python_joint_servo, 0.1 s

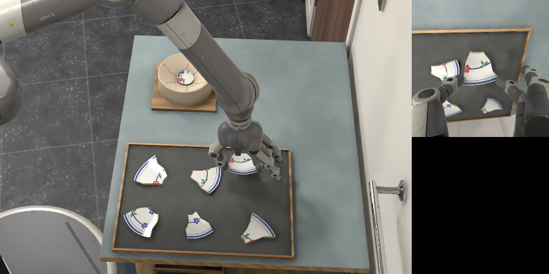R joints 22 65 -17 82 15 37 -17, 592 -361 879, 4 -7 -100, 75 -66 8, 70, tips 0 -48 176, 30 95 177, 0 45 178, -30 94 176. Torso joints 932. Base. Camera -72 -1168 2359, 34 50 -79, 83 -56 0
arm.servo_j([0.378, 1.134, -0.296, 1.427, 0.256, 0.653, -0.296])
arm.gripper.move(0.070)
arm.move_thumb(0.000, -0.048, 0.176)
arm.move_index(0.030, 0.095, 0.177)
arm.move_middle(0.000, 0.045, 0.178)
arm.move_ring(-0.030, 0.094, 0.176)
torso.move(0.932)
base.move(0.000, 0.000, 0.000)

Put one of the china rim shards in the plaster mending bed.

arm.servo_j([0.192, 1.070, -0.397, 1.538, 0.248, 0.649, -0.123])
arm.gripper.move(0.055)
arm.move_thumb(0.000, -0.038, 0.175)
arm.move_index(0.030, 0.094, 0.177)
arm.move_middle(0.000, 0.028, 0.175)
